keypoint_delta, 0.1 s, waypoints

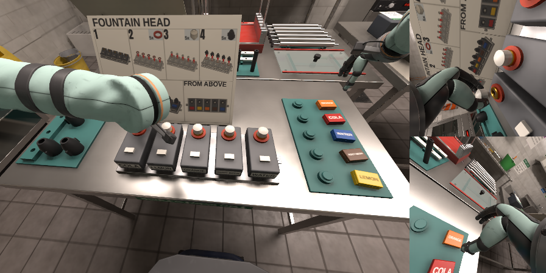R 415 289 418, 0 100 0, 35 0 94, 59, tips 13 3 105, 18 75 105, 4 75 105. L -192 302 283, -61 79 5, -8 0 -100, 18, tips 12 -22 104, 18 -53 105, 3 -52 106. Base. Head 5 37. Camera 405, -2 80 59, 100 3 0

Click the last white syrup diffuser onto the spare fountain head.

R500500501498500494500501503t500500500i500500500m499500500 L500501500502501514499502486t501489497i499506498m500504498 B501499500 E497500
